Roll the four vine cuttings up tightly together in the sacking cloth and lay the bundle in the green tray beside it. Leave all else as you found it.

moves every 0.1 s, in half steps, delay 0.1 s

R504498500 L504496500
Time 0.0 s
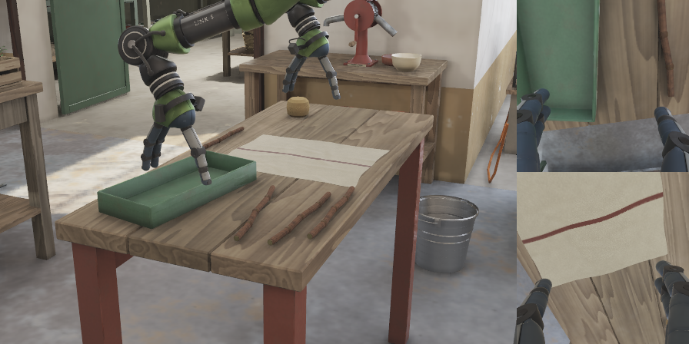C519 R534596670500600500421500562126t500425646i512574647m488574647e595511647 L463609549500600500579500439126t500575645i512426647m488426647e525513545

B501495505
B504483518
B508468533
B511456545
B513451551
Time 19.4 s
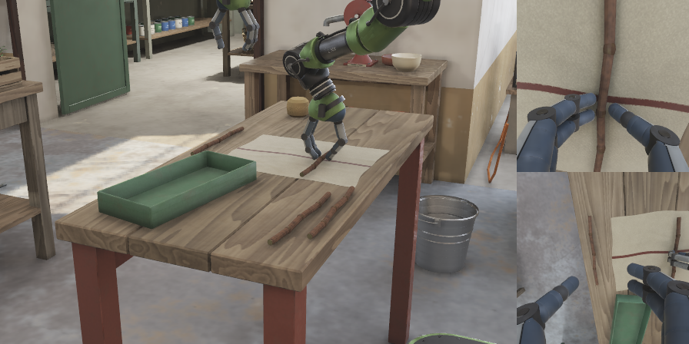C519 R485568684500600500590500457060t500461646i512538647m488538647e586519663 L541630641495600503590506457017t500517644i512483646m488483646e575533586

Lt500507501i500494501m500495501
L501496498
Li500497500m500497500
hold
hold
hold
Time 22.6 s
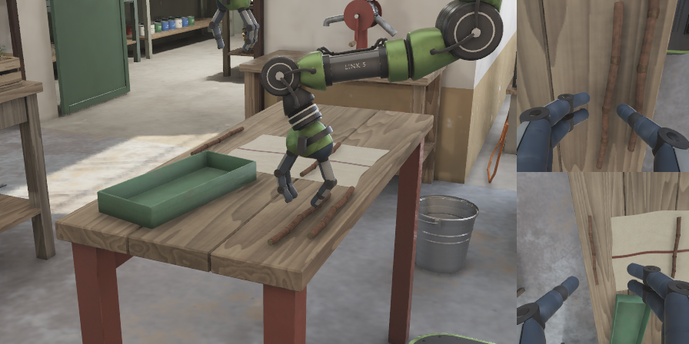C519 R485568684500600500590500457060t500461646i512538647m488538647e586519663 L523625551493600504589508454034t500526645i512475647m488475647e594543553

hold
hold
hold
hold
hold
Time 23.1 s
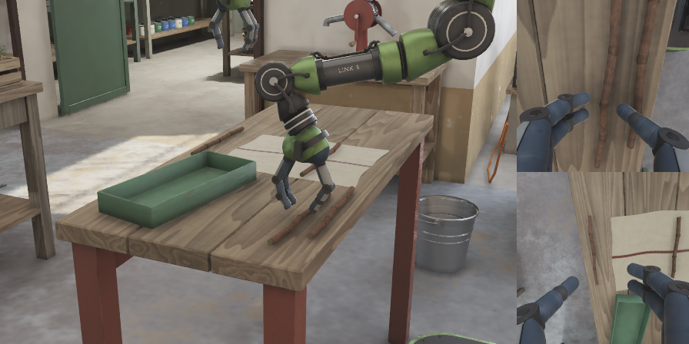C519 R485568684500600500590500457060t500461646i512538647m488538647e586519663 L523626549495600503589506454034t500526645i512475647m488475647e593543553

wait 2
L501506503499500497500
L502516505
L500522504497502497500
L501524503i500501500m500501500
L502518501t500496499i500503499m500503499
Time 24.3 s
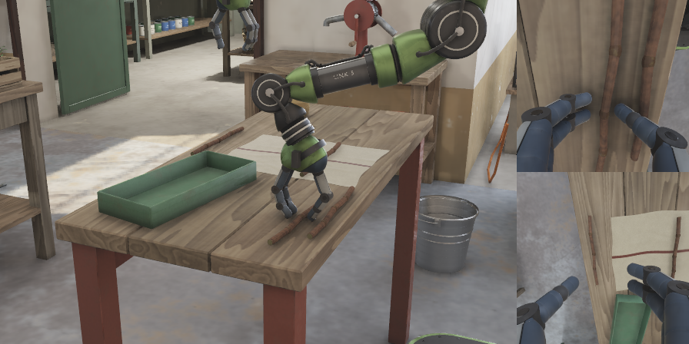C519 R485568684500600500590500457060t500461646i512538647m488538647e586519663 L523631550497600502588503453029t500524645i512477646m488477646e590543553

Lt500498500i500502500m500502500
L502502501t500494499i500505499m500505499
Lt500489497i500508498m500508498
Lt500490497i500508498m500508498
Lt500492497i500507498m500507498
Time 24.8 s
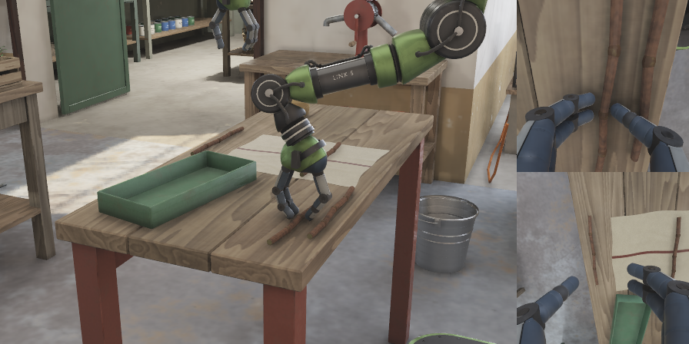C519 R485568684500600500590500457060t500461646i512538647m488538647e586519663 L523631550497600502588503453012t500514643i512485645m488485645e589543553

Lt500507503i500496502m500496502
Lt500503502i500499501m500499501
Lt500497500i500502500m500502500
L504500500t500492498i500507498m500507498
Li500507498m500507498
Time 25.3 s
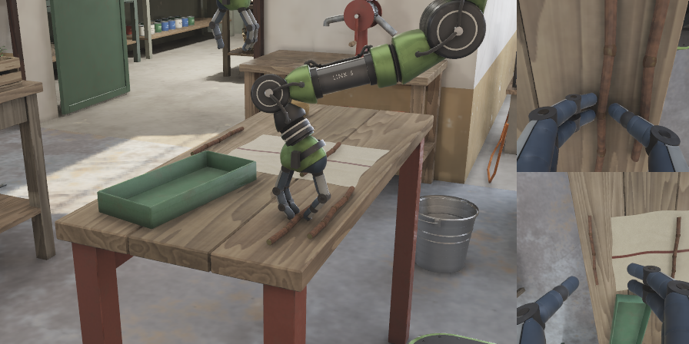C519 R485568684500600500590500457060t500461646i512538647m488538647e586519663 L523631550497600502588503453011t500513644i512486646m488485646e589543553

Lt500493498i500507498m500507498
hold
hold
Lt500493497
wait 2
L504486502504500506500
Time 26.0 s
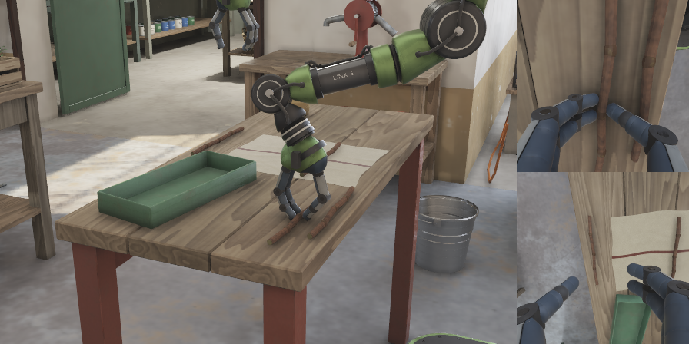C519 R485568684500600500590500457060t500461646i512538647m488538647e586519663 L523631550497600502588503453010t500513644i512486646m488486646e589543553

L505472504506500511500
L508462512509498515500
L511460525510498517500
L515464544512498518500
L519470565510498517500
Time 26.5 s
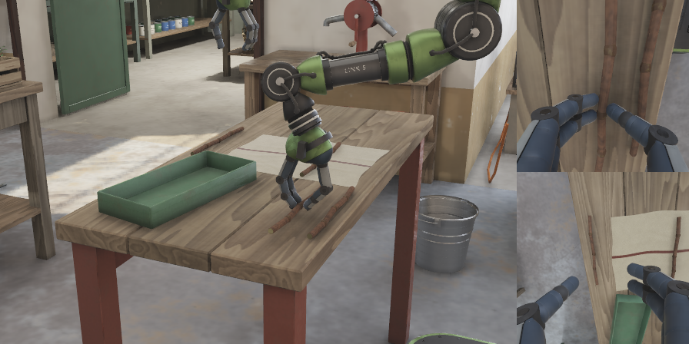C519 R485568684500600500590500457060t500461646i512538647m488538647e586519663 L524624555486599508588516455010t500513644i512486646m488486646e599544553

L526474590508498517500
L529476607508498517500
L531480621509498515500
L534486629509500515500
L538490631509500515500
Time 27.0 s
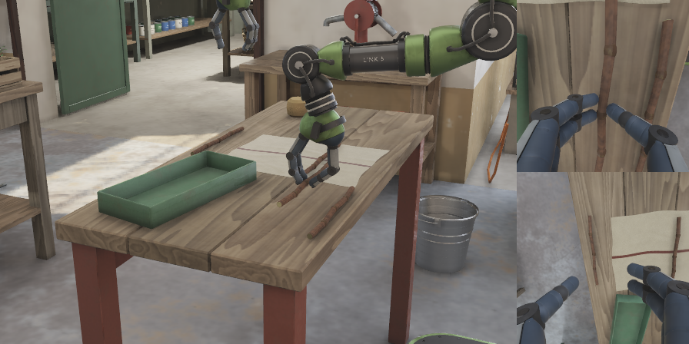C519 R485568684500600500590500457060t500461646i512538647m488538647e586519663 L528621575476596511586527457010t500513644i512486646m488486646e607543551

L540494627509498515500
L539496624510498513500
L539500620510498511500
L537502619509500510500
L533506618507500510500
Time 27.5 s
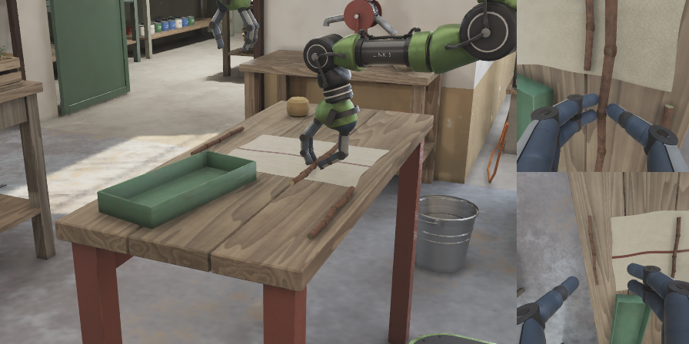C519 R485568684500600500590500457060t500461646i512538647m488538647e586519663 L535620601467593516584537459010t500513644i512486646m488486646e607543549

L530508619507500510500
L532510619507498510500
L534508616507498510500
L534508609507498510500
L530512599508500508500
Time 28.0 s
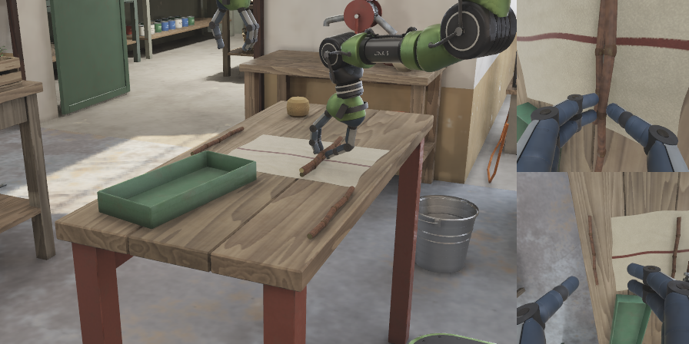C519 R485568684500600500590500457060t500461646i512538647m488538647e586519663 L541622625460590518581544462010t500513644i512486646m488486646e600544555

L528518585508500508500
L525526568506500507500
L518530552504500506500
L513524530
L507512514
